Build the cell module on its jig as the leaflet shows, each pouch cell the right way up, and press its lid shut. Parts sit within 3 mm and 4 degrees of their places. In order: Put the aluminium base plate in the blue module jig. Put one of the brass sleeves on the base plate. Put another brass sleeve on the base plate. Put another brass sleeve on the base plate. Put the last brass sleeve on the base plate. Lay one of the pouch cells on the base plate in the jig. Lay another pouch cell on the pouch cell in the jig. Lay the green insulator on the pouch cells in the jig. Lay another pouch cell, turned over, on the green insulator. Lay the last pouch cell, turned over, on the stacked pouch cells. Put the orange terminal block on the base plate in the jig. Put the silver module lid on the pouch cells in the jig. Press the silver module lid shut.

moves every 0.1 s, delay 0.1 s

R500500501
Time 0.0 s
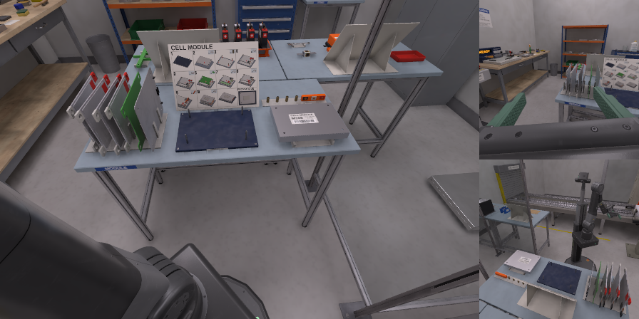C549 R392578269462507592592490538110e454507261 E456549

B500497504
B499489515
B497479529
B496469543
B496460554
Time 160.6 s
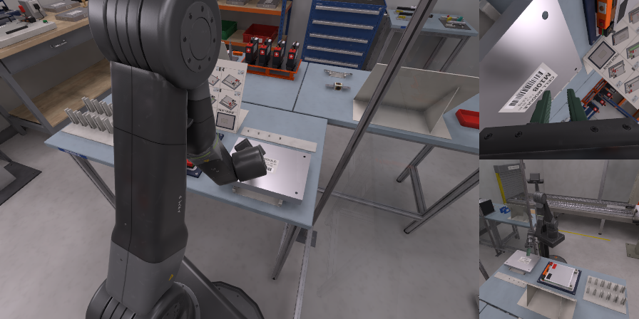C548 R512641383505561579446435554026e482521313 E450548

R551492469523515518500
R551491469525513518500
R551492470525512517500
R549494473524510515500
R545498477523507512500
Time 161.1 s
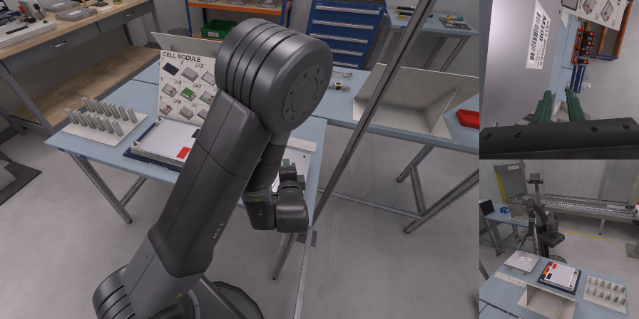C548 R540637366513526596486405528023e511533308 E450548

R538508485517504507500
R531518493510502504500
R521519499
R512515501502501500500
R505508501
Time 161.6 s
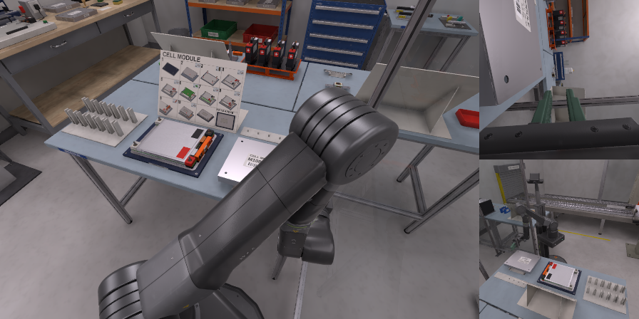C548 R560642359518503598501400503023e533551304 E450548

hold
hold
hold
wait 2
R497499501
hold
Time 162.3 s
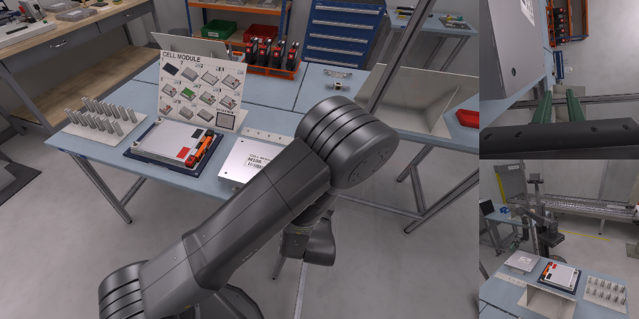C548 R561644360519502598500400502023e535553305 E450548

R498499501
hold
hold
R499508503499499500500
R500517506
R501523507500499500500
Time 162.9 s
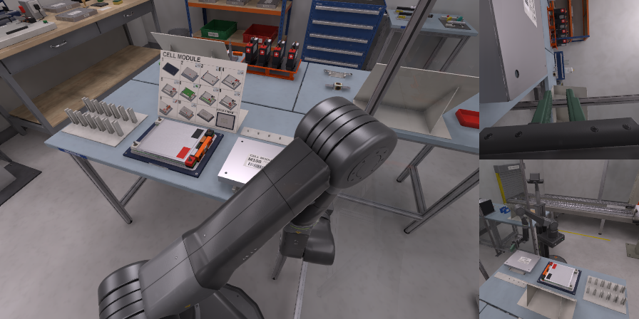C548 R561646361518503598501400503023e535554306 E450548

R500523508500498500500
R497516509500495500500
R492507509500491500500
R490502509500489500500
R490500509500489500500
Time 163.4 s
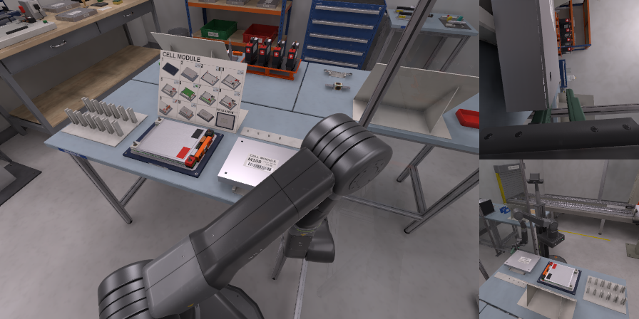C548 R560655366508503600501400503023e540564309 E450548

R489499509499489500500
R489499509500489500500
R490499508500490500500
R492499507500491499500
R495499504
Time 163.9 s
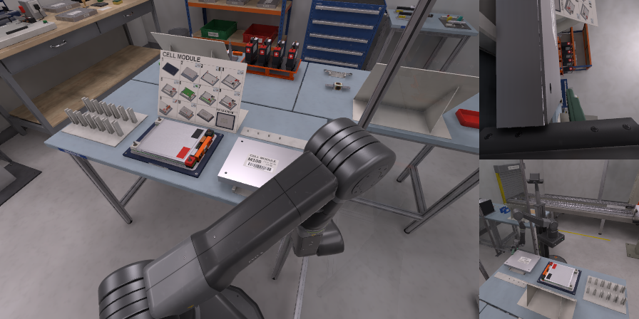C548 R555655371488503599500400503023e541565308 E450548

R498500501500498500500
hold
R499499500500500500477
R498499500
hold
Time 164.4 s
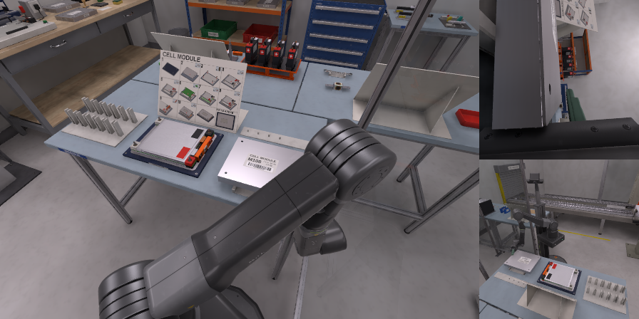C548 R554655371485503599500400503023e541565308 E450548

hold
hold
hold
hold
hold
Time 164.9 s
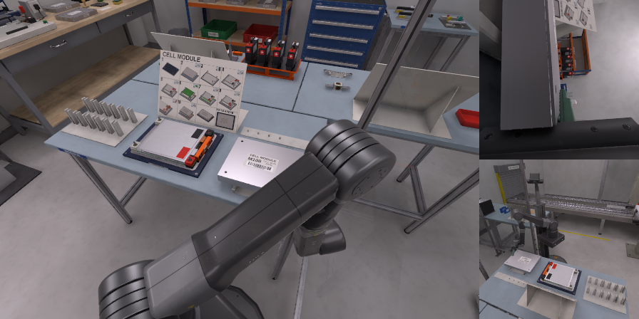C548 R554655371485502599500400502002e542566308 E450548

R499490500
R498480500
R494469501
R489461503502500503500
R482458506
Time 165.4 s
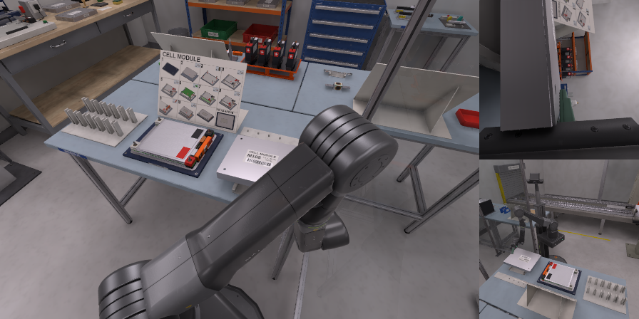C548 R553646372486505599498400505002e537558307 E450548

R474459509
R463471514
R453484519
R449493522
R447497522
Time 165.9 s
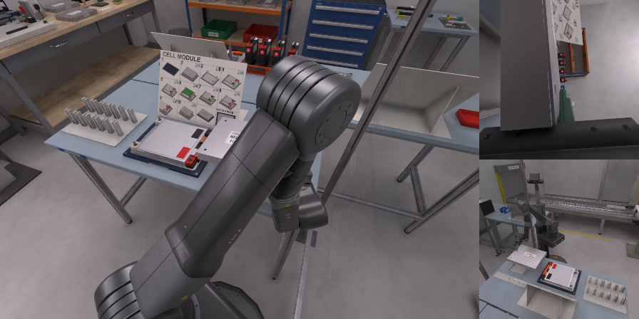C548 R535631379487504599499400504002e521542311 E450548

R447498521502498501500
R447498521
R447498521
R447498521501499501500
R447498521
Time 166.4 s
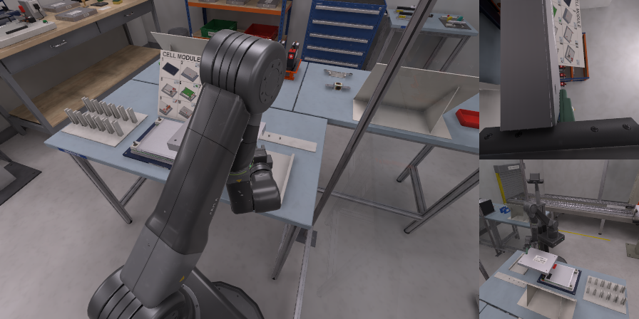C548 R507631391487504599497400504002e501540328 E450548

R447497521
R447498521501498502500
R447498521
R448499520
R450501519
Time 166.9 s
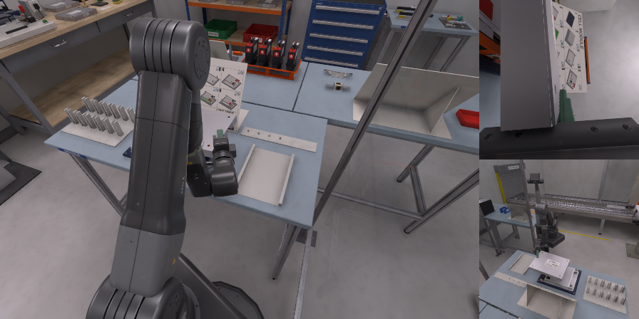C548 R479631403487505599496400504002e473538339 E450548

R457508516501498502500
R465515513
R477516508
R486513504
R494507500
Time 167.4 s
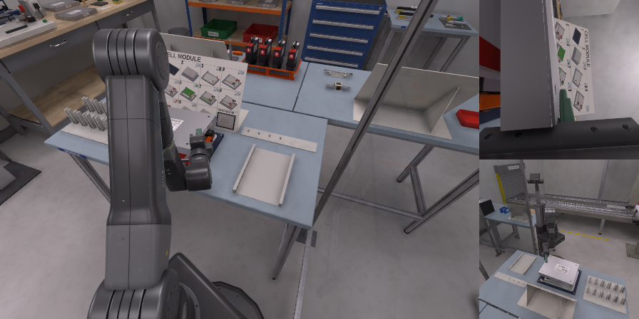C548 R461638410486505599496400505002e454544346 E450548

R498500499
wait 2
R500498499
hold
R501498498
R501497498502500503500
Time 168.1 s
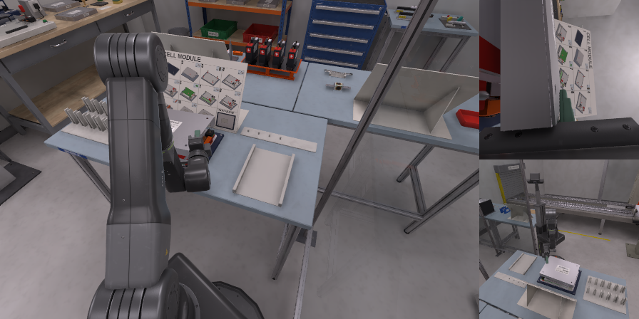C548 R459640410485505599496400505002e452546348 E450548

R501497498
hold
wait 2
R500506498503500501500
R501514498504501500500
R501516499503501500500
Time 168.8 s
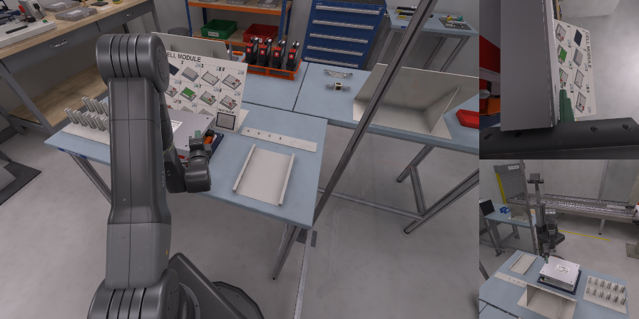C548 R460641410485504599496400503002e452548350 E450548

R500512499502500501500
R500511498
R500509498
R500508499
R500508499500500499518
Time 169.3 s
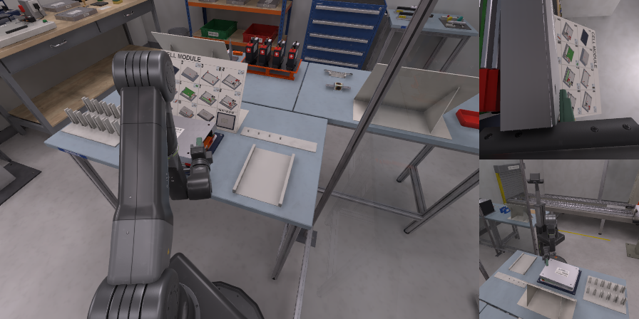C548 R460649410486503599494400502002e452556356 E450548

hold
R500499499
hold
hold
hold
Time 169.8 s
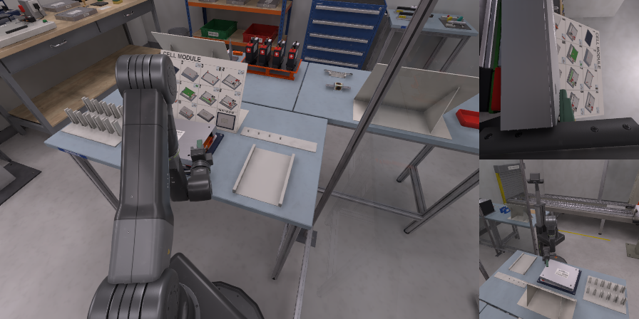C548 R460651410486504599492400503002e452558357 E450548

R500498499501500502500
R500499499
R501499498
R506499497
R511499495500500500504
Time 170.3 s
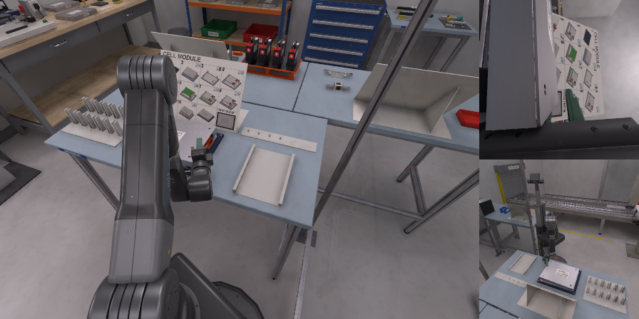C548 R460651410486503599494400502020e452559358 E450548

R513499493
R513499493500500500510
R512499494
R511499495
R510498495
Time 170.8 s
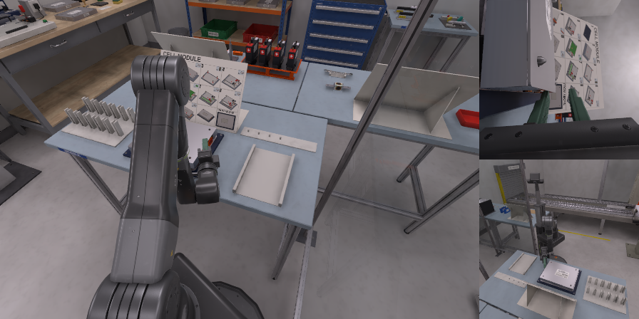C548 R467651407485503599494400502031e459559358 E450548

R510499495
hold
R502500498
hold
hold
R500489499
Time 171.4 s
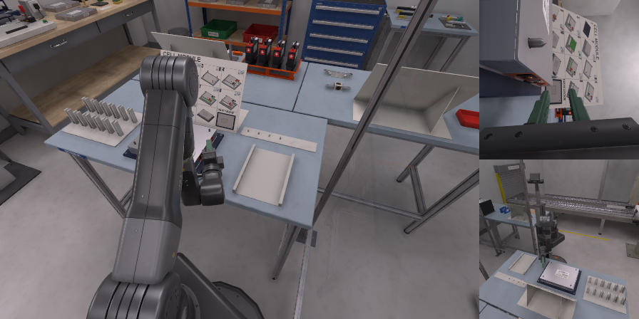C548 R470651406485503599494400502030e463559358 E450548

R501478499500500500497
R499469499497500499500
R494468501493499499500
R486478506486499498500
R479493509480498497492
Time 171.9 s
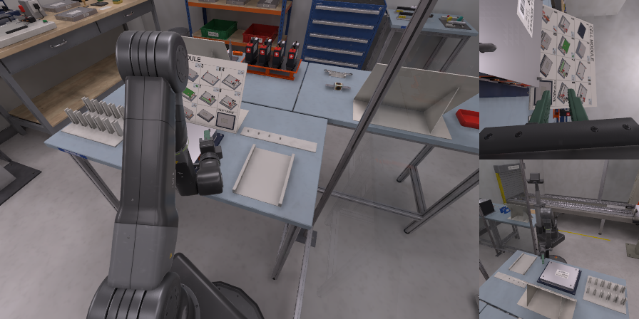C548 R469639407485511598493401510027e462545347 E450548

R475500510478498497500
R474501510478499497495
R474501509477500497500
R475501508477500497496
R476501508478500497500
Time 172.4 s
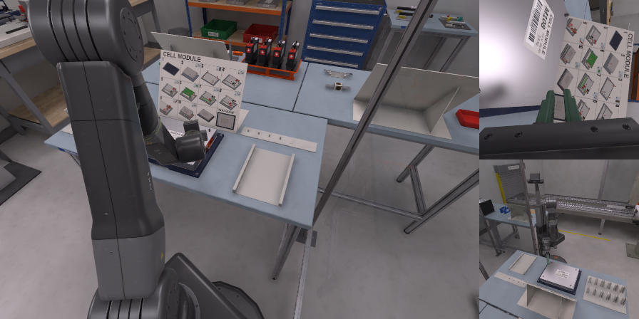C548 R455639413485550585487413548010e452527328 E450548

R477502507478501497500
R478501506479501497500
R480500505481502497490
R480501505480502498500
R477504505479502498500
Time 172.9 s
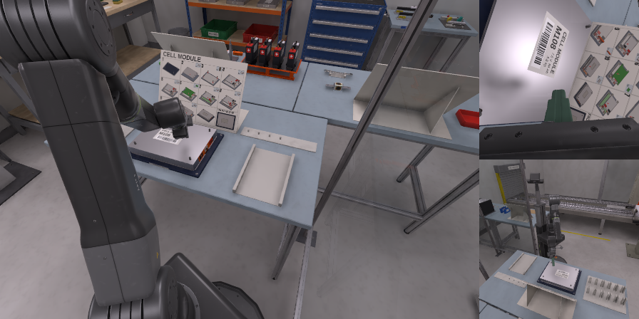C548 R444640417490579561485438577000e445523322 E450548

R474513507483501498500
R476524508488501498500
R481528508494501499500
R486524506
R492518502
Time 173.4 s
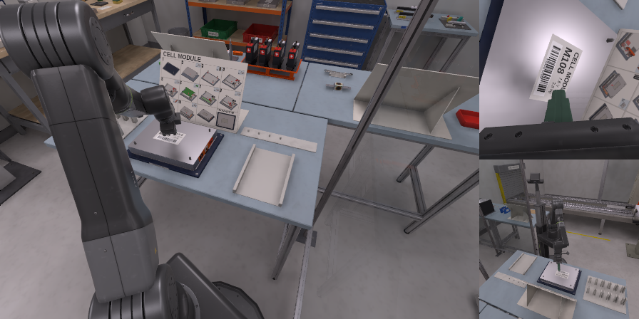C548 R432650422494591541485458590000e438531331 E450548

R496513500
R499511499
R500510499
R501509499
R501512499
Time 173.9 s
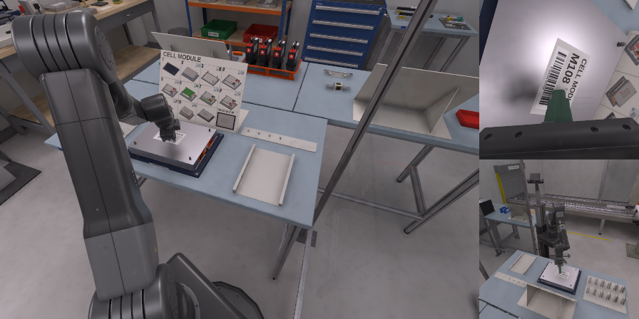C548 R430656423493590542485457589000e435535336 E450548

R501516499
R501518499
R501519499
hold
hold
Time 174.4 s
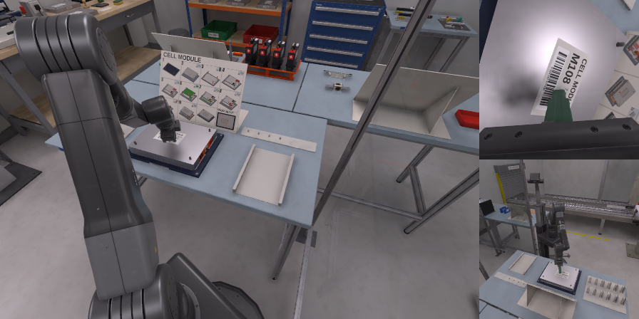C548 R430657424493589544485455588000e435536337 E450548

R501509499
R501499499
R502486498
R504475495499500500514
R513469483
R523472471500500500531
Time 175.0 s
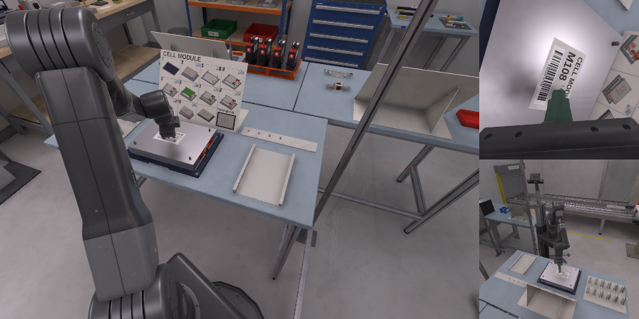C548 R431651422493591542485458589000e437532332 E450548

R531473463
R534474460500500500531
R535474459
R535474458500500499516
R535475458
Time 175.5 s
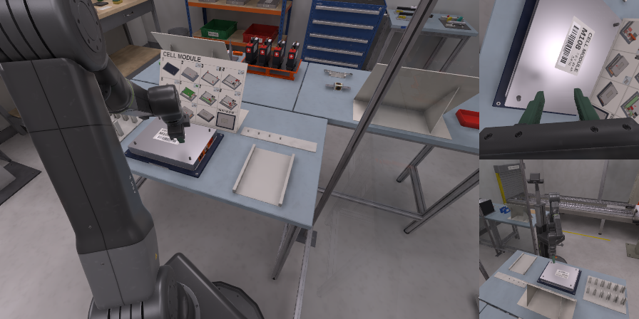C548 R447637404493590542485457589048e447519314 E450548

R533476460499500500511
R529478466
R524482471500500500505
R517487479
R511491486
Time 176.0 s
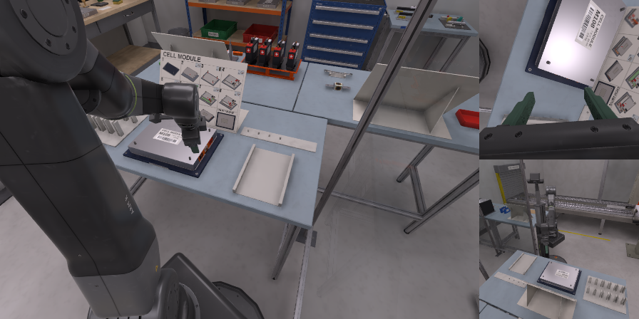C548 R463625385493590542485457589080e455510292 E450548

R506496493
R502499497
hold
hold
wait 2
R499500500
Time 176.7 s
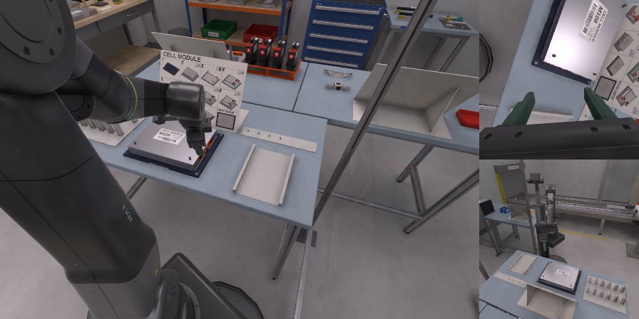C548 R467623381493591542485457589080e456509288 E450548

hold
hold
hold
R493504506498500499493
R486508514495500499479
R479513522492500499500
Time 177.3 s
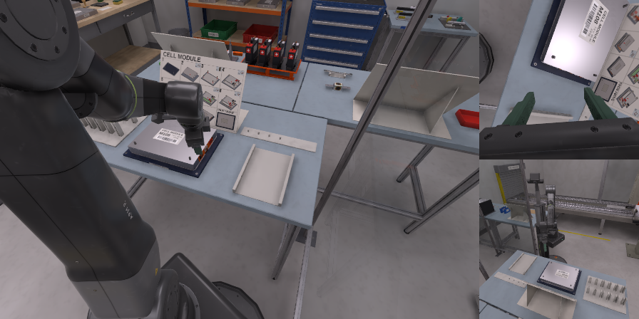C548 R465624383494591540485460590080e455510290 E450548

R475516528491500498464
R469520535489500498500
R465522539488500498481
R464523540487500498500
R463522539487500498486
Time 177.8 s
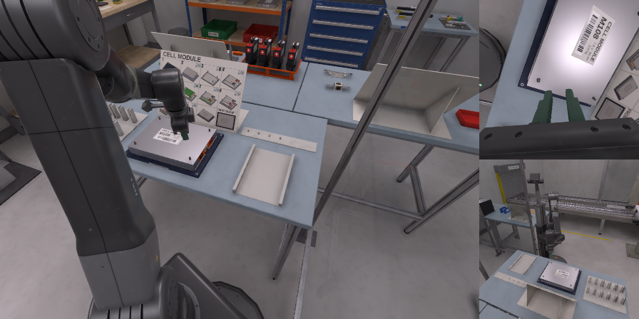C548 R449635401497598520484479597021e448518313 E450548

R464522539488500498500
R467523537489500499495
R474526529492500499500
R482528520496500500500
R490524511
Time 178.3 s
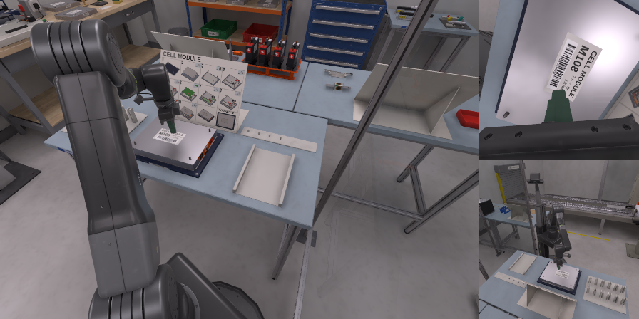C548 R432648420501600500484500599000e437539339 E450548

R495518506
R498513502
R499511500
R500510499
R500510498
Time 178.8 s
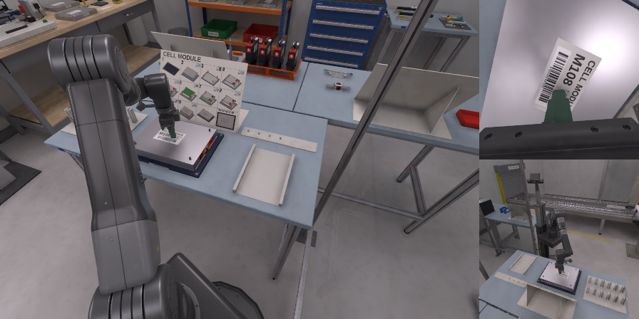C548 R430657423500600500484500599000e434546346 E450548

R500514498
R500519498
R500523498
R500527498
hold
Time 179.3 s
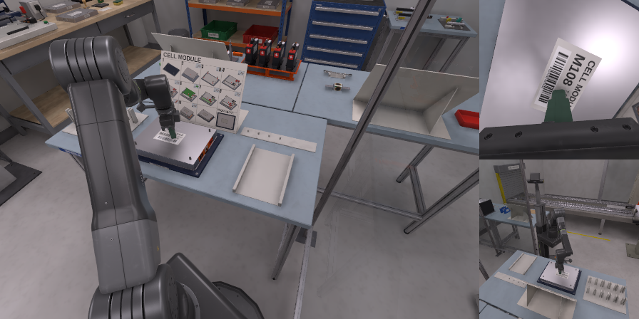C548 R430657424500600502484498599000e434547348 E450548

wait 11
R500528498
R500529498
R500530498
R500502502500500500510
R500502502500500500505
hold
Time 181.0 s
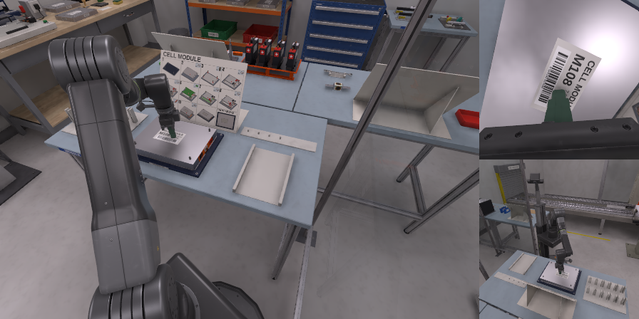C548 R430656424500600502484498599000e434546346 E450548

hold
hold
R501491499
R503480497
R510469490503500500500
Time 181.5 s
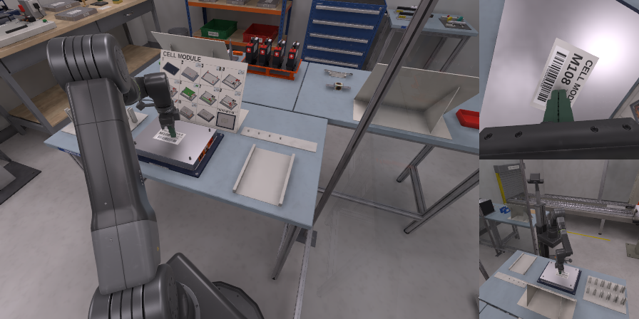C548 R430655423500600501484498599000e434546345 E450548

R517467484507499500508
R520477485515498501500
R521492489523497502510
R520499490526496502500
R520499490526495501506
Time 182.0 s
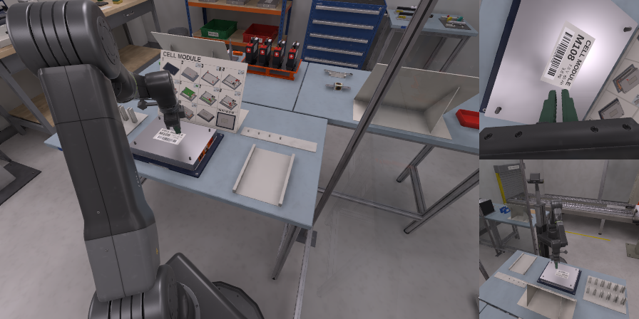C548 R440645418497596527481473594010e440531331 E450548

R519498490525495502500
R518498490524496503503
R516498491521496503500
R514498492519497502504
R516498492519497503500
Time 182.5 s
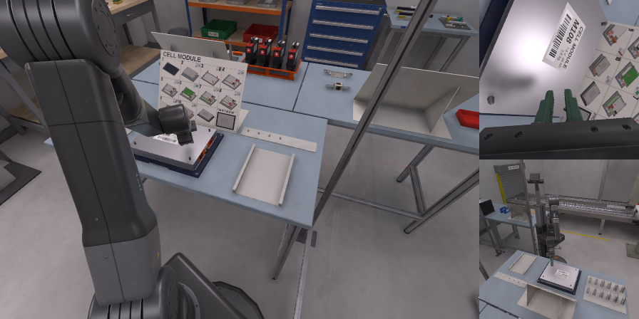C548 R449644413490576564476435572021e446524323 E450548

R517498490519497504504
R517497489520498505500
R517496489521498505504
R518497489521499505500
R518497489521499506504
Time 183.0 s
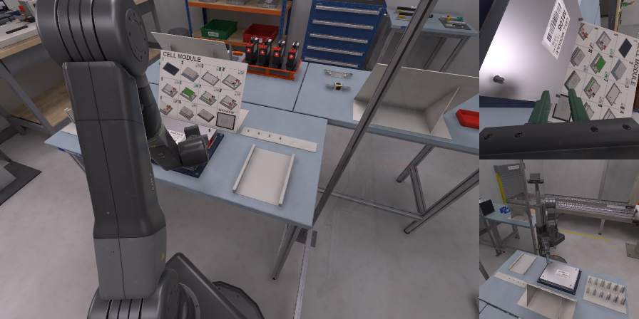C548 R458642408481547586479412543029e453527329 E450548

R518496488521500507500
R518497488521500507503
R515504491520500507500
R512513495517501507500
R506521501511501504500
